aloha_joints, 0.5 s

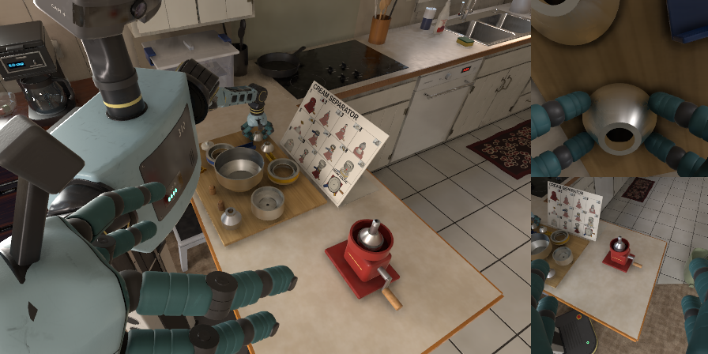R joints 25 86 40 107 -40 96 -107, 309 -296 660, 40 75 -53, 89 -45 4, 112, tips 19 -66 131, 19 66 131, -19 66 131, -19 -66 131. L joints -34 45 46 55 58 -72 -38, 105 701 8, 0 0 -100, -92 -38 0, 40, tips 19 28 112, 19 -28 112, -19 -28 112, -19 28 112. Torso joints 899. Base. Camera 385 -415 864, -15 71 -69, 98 21 0
[-0.599, 0.778, 0.809, 0.963, 1.016, -1.257, -0.659, 0.36, 0.019, 0.028, 0.112, 0.019, -0.028, 0.112, -0.019, -0.028, 0.112, -0.019, 0.028, 0.112, 0.428, 1.496, 0.692, 1.873, -0.691, 1.684, -1.865, 1.00, 0.019, -0.066, 0.131, 0.019, 0.066, 0.131, -0.019, 0.066, 0.131, -0.019, -0.066, 0.131, 0.899, 0.000, 0.000, 0.000]

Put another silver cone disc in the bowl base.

[-0.584, 0.781, 0.799, 0.941, 1.015, -1.248, -0.669, 0.20, 0.019, 0.025, 0.111, 0.019, -0.023, 0.111, -0.019, -0.023, 0.111, -0.019, 0.023, 0.111, 0.428, 1.499, 0.691, 1.874, -0.689, 1.680, -1.865, 1.00, 0.019, -0.066, 0.131, 0.019, 0.066, 0.131, -0.019, 0.066, 0.131, -0.019, -0.066, 0.131, 0.899, 0.000, 0.000, 0.000]
